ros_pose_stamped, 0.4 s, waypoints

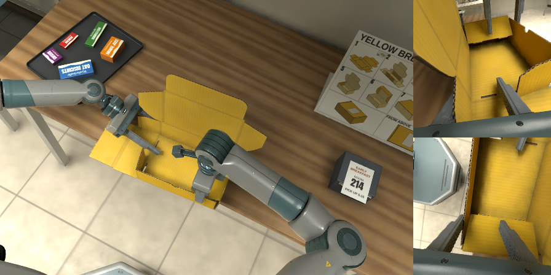R 516 -97 850, 1 0 -100, 100 8 1, 77. L 602 92 799, 3 -87 -49, -100 -2 -2, 65. Base. Camera 165 -174 1861, 43 12 -89, 43 -90 9
right_pose: {position: {x: 0.5163, y: -0.0972, z: 0.8504}, orientation: {x: 0.680, y: 0.733, z: 0.003, w: 0.001}}
right_gripper: {position: 0.0767}
left_pose: {position: {x: 0.6024, y: 0.0915, z: 0.7995}, orientation: {x: 0.613, y: -0.607, z: 0.367, w: 0.349}}
left_gripper: {position: 0.0651}
base: {forward: 0.0000, left: 0.0000, turn_left: 0.000}

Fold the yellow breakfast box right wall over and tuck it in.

right_pose: {position: {x: 0.5168, y: -0.1025, z: 0.8387}, orientation: {x: 0.681, y: 0.733, z: 0.000, w: 0.000}}
right_gripper: {position: 0.0765}
left_pose: {position: {x: 0.6021, y: 0.0916, z: 0.7934}, orientation: {x: 0.613, y: -0.611, z: 0.366, w: 0.342}}
base: {forward: -0.0001, left: 0.0000, turn_left: 0.000}
